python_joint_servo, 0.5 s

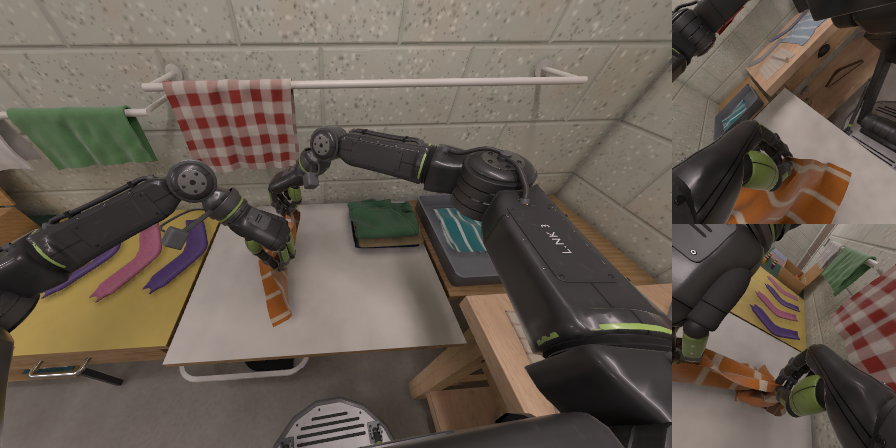R joints 92 15 -94 68 110 -51 -28, 566 54 185, 2 5 -100, 28 96 6, 0, tips 17 44 122, 21 57 125, 4 54 124, -13 52 121, -28 54 110. L joints 77 42 -72 105 108 -74 -44, 403 79 182, 0 1 -100, 25 97 1, 0, tips 17 -45 122, 21 -59 125, 4 -54 125, -13 -51 121, -27 -54 109. Torso joints 437. Base. Head -8 45. Camera 105 -10 588, 70 -10 -71, -14 -99 0
right.servo_j([1.610, 0.263, -1.637, 1.185, 1.927, -0.886, -0.484])
right.gripper.move(0.000)
right.move_thumb(0.017, 0.044, 0.122)
right.move_index(0.021, 0.057, 0.125)
right.move_middle(0.004, 0.054, 0.124)
right.move_ring(-0.013, 0.052, 0.121)
right.move_little(-0.028, 0.054, 0.110)
left.servo_j([1.342, 0.731, -1.258, 1.838, 1.882, -1.300, -0.776])
left.gripper.move(0.000)
left.move_thumb(0.017, -0.045, 0.122)
left.move_index(0.021, -0.059, 0.125)
left.move_middle(0.004, -0.054, 0.125)
left.move_ring(-0.013, -0.051, 0.121)
left.move_little(-0.027, -0.054, 0.109)
torso.move(0.437)
base.move(0.000, 0.000, 0.000)
head.move(-0.139, 0.785)

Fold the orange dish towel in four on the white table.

right.servo_j([1.498, 0.400, -1.631, 1.261, 1.924, -0.861, -0.642])
right.move_thumb(0.017, 0.055, 0.117)
right.move_index(0.020, 0.047, 0.121)
right.move_middle(0.004, 0.052, 0.123)
right.move_ring(-0.013, 0.053, 0.121)
left.servo_j([1.267, 0.601, -1.349, 1.818, 1.733, -1.168, -0.715])
left.move_thumb(0.017, -0.056, 0.117)
left.move_index(0.020, -0.048, 0.121)
left.move_middle(0.004, -0.050, 0.123)
torso.move(0.435)
head.move(-0.142, 0.786)
